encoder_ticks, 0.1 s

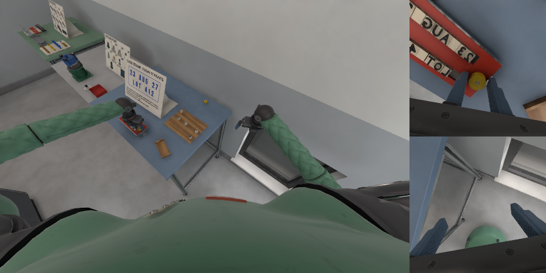R joints 0 39 -14 126 35 -92 44, 583 -309 107, 28 8 -96, -18 -98 -13, 110. L joints 55 58 -82 100 67 -72 -154, 701 377 47, 0 0 -100, -33 -95 0, 34. Torso joints 914. Base. Camera 130 -6 798, 52 -5 -85, -10 -99 0
2044,2488,1884,3478,2442,996,2548,110,2676,2709,1114,3190,2813,1229,291,34,914,0,0,2048

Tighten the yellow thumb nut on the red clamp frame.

2045,2488,1883,3478,2442,996,2548,110,2672,2708,1120,3190,2812,1227,338,40,914,0,0,2048
